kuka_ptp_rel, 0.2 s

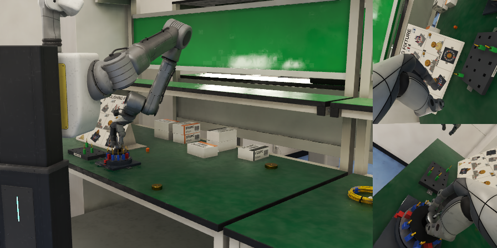R joints 111 40 -147 126 -29 -27 143, 450 -42 91, -4 3 -100, 56 83 0, 22, tips 15 31 134, 26 69 135, 6 69 135, -11 47 60. L joints 64 90 -92 137 10 -39 47, 558 300 181, 44 26 -86, -64 76 -9, 10, tips 15 -32 134, 17 -70 135, 7 -47 80, -11 -44 71. Torso joints 675. Base. Camera -1227 -861 515, 94 28 -18, 28 -96 0

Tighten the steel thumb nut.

R: PTP_REL {A1 -0.79, A2 0.05, A3 0.67, A4 3.62, A5 9.20, A6 -6.50, A7 -3.59}
R: GRIP(7.0)
R: SET_thumb({thumb_x 0.3, thumb_y -6.4, thumb_z 1.4})
R: SET_index({index_x 0.5, index_y 1.1, index_z 0.5})
R: SET_middle({middle_x 0.0, middle_y 2.7, middle_z 1.5})
L: PTP_REL {A1 0.34, A2 0.01, A3 -0.04, A4 0.14, A5 0.45, A6 -0.17, A7 -0.22}
L: GRIP(10.3)
SET_torso({t1 -1.6})
